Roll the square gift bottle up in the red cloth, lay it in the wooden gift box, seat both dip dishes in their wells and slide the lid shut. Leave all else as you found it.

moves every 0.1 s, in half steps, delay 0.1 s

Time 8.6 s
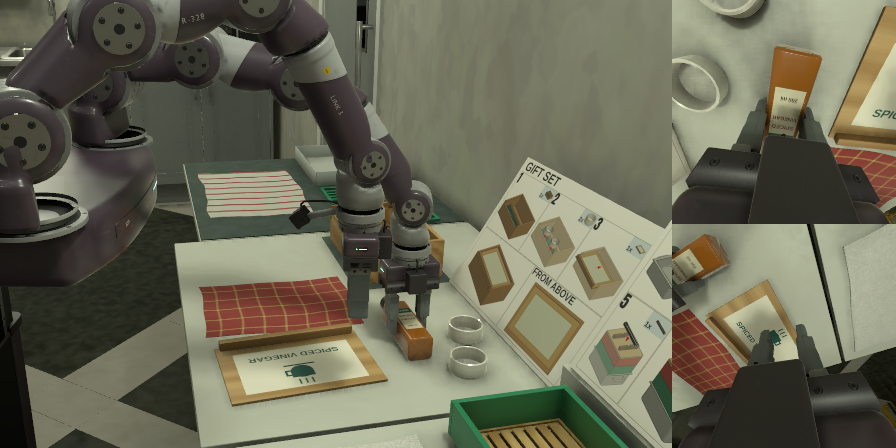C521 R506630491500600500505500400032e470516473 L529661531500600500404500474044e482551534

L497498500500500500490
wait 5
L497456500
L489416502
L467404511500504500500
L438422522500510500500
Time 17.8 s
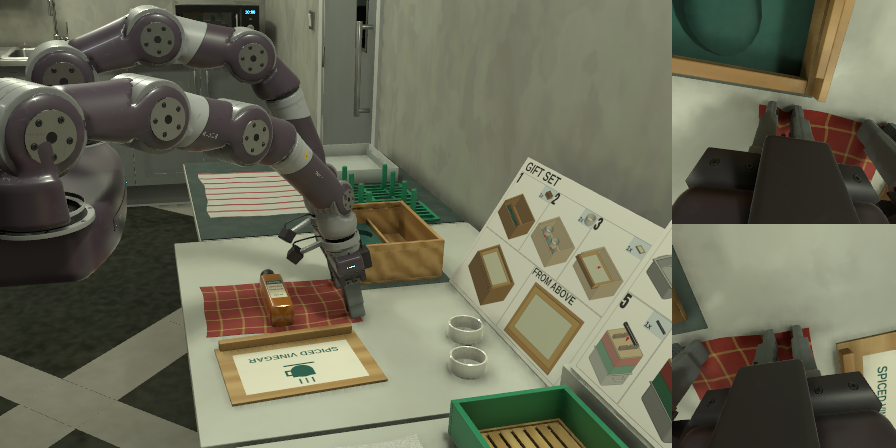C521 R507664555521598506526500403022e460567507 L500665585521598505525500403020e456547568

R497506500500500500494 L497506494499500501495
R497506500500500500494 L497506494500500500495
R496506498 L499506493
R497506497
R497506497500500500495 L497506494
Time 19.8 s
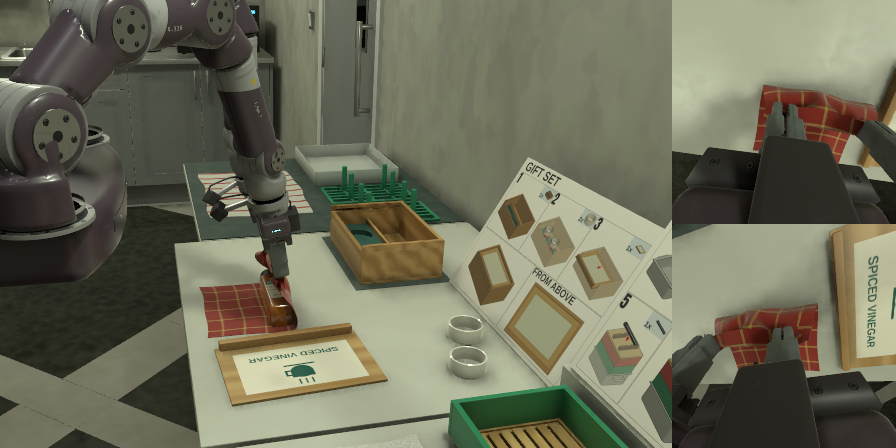C521 R470642546511598518527515405002e448525506 L464643574520598509526504403007e444517564

R452542487500500503500 L455542487
R469540490 L471542492501500501500
R483526494 L485526495
hold
hold
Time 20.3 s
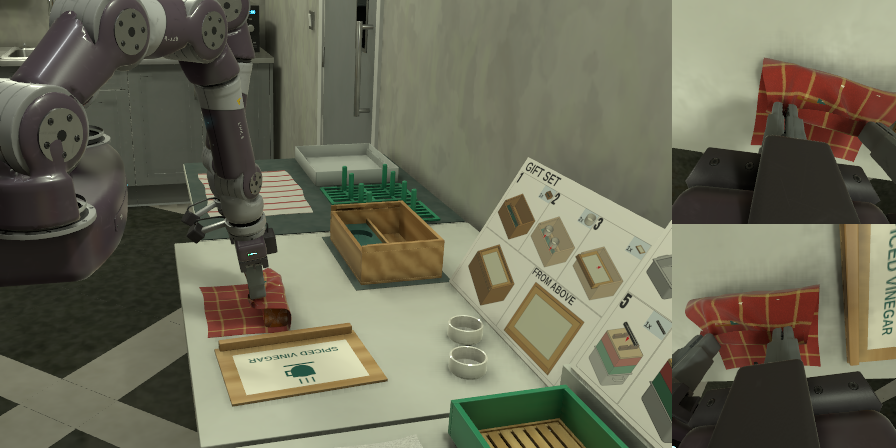C521 R462651544510598518526515405002e444530509 L456653572519598509526504404007e445525566

hold
hold
hold
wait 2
R497498494500500500518 L497498500500500500513
R500498492 L496498504
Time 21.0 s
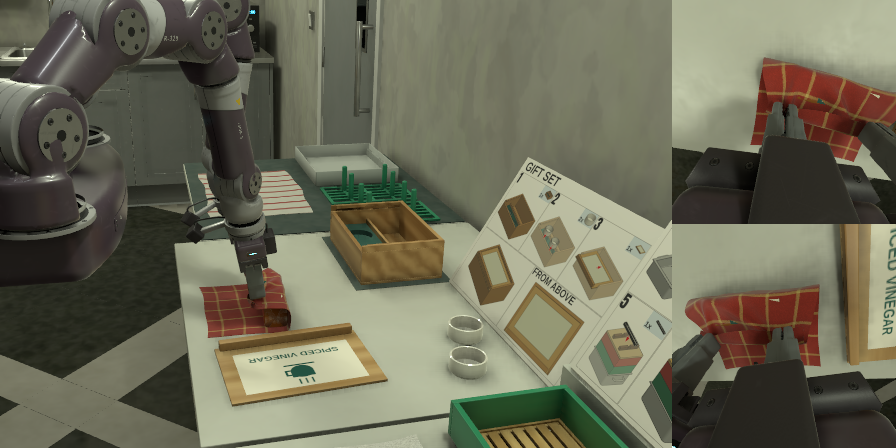C521 R462651544510598518526515405002e444531509 L456652572519598509526504404007e445525566

hold
R497496494500500500506 L496496498501500499505
R488480492 L486480497
R482462484501500501514 L479464495501502501515
R502452460500500500500 L488458492506518503500
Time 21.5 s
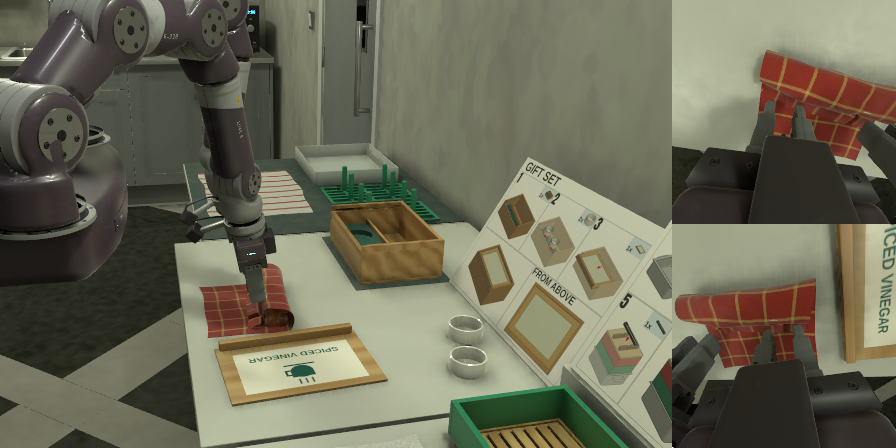C521 R461650543510598518526515405026e444529508 L454651572519598510526504404025e444524567

R531452433496500498506 L505460490507538505509
R555464412492500500500 L518474484508558506500
R569476398490500501507 L525490477511570506508
R575482393490502501500 L528498474512576508500
R572482390489502502506 L528496474512576508508
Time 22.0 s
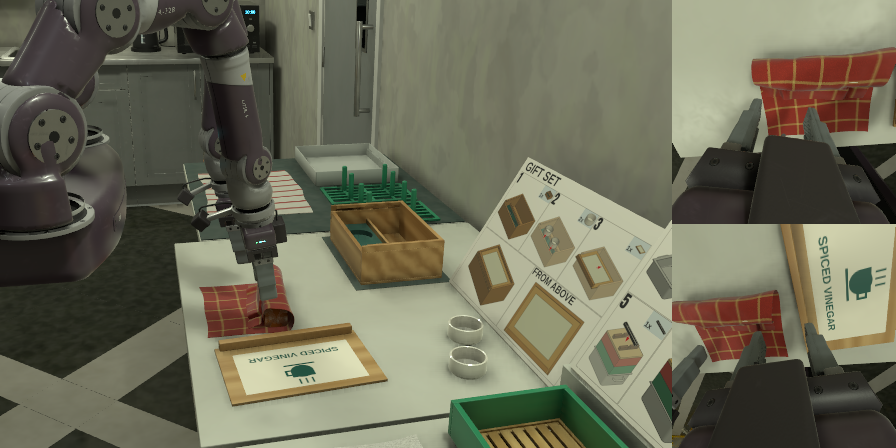C521 R470639526510598514526511404053e450518497 L456643569519598509487511401057e442517563

R568482388489500502500 L525496474512576508500
R570480390489500502507 L522496474511576506508
R571480388490500504500 L522498474511578506500
R571480391491500505506 L525500477511576506507
R571482391494500505500 L524508478510572507500
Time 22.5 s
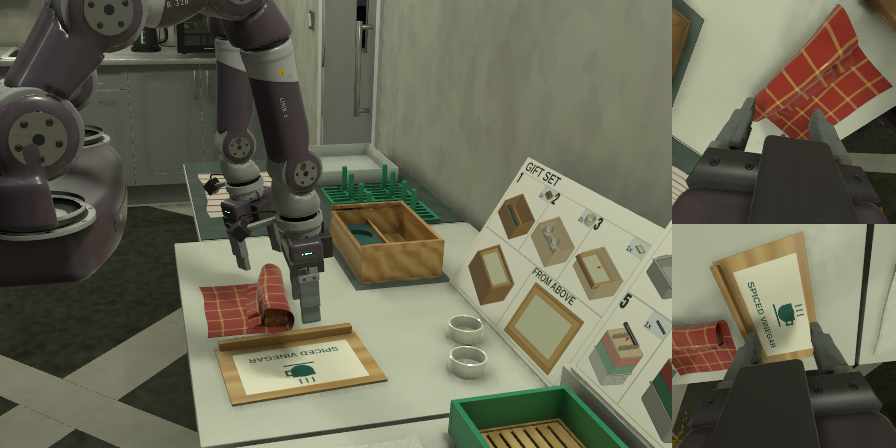C521 R489635498507600506526504404066e463513479 L463643563518598506426517436073e446516557

R570482392494500505507 L518520481507562510500
R568480394496500504500 L512542486501538516500
R568480394496500504506 L507562493495514521500
R570480392496500504500e517506460 L503566497494502520500e549564512
R565482399493502504500 L501554499497498514460
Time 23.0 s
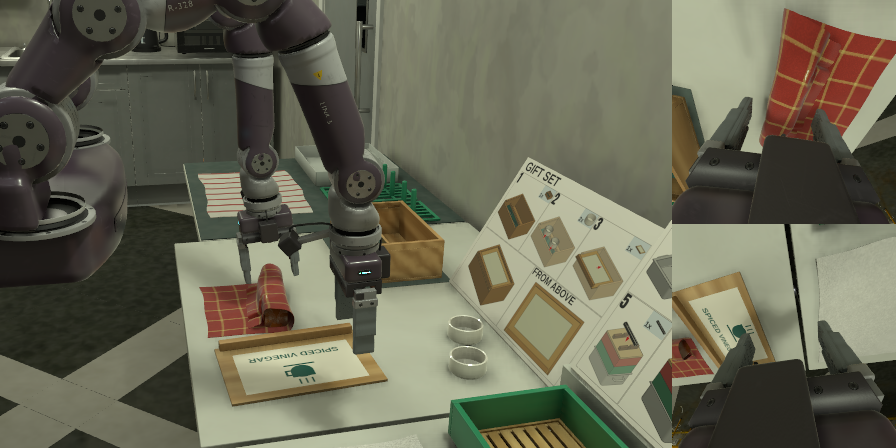C521 R507630471502600503526503404085e472512460 L468652559507600502403507475080e452525555

R540488434 L499530499498498507460
R512496472497500500500 L497508500501500501460
L496498501501500499460
L496498501501500499490
R499498501 L497496500500500500490
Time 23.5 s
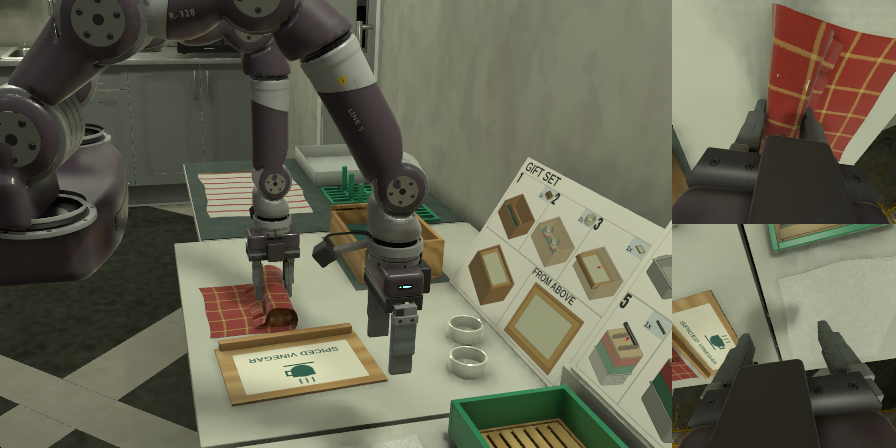C521 R516628457500600501526501403085e475514452 L468660559500600500403500474046e458532556

L500496500500498500490
L500498500
hold
hold
hold
hold
